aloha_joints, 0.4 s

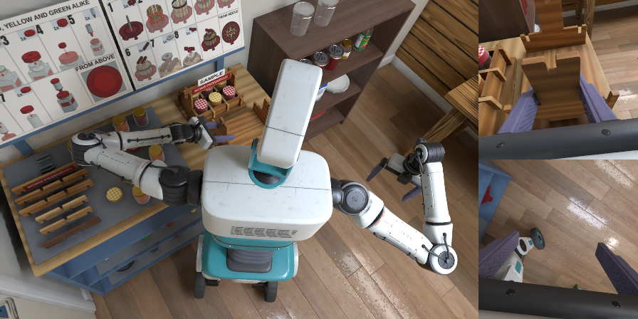R joints -60 56 83 132 -90 114 -140, 190 -484 1008, 0 0 -100, -50 -86 0, 128. L joints 71 70 -103 126 43 -14 25, 437 110 924, 47 -69 -55, -83 -56 0, 58. Torso joints 399. Base. Camera -311 116 2054, 48 -5 -88, 4 -100 8
[1.242, 1.214, -1.806, 2.202, 0.743, -0.244, 0.444, 0.45, -1.043, 0.983, 1.440, 2.306, -1.572, 1.994, -2.447, 1.00, 0.399, 0.000, 0.000, 0.000]

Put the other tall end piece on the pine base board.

[1.263, 1.217, -1.824, 2.206, 0.768, -0.252, 0.427, 0.38, -1.043, 0.982, 1.441, 2.307, -1.572, 1.994, -2.447, 1.00, 0.400, 0.000, 0.000, 0.000]
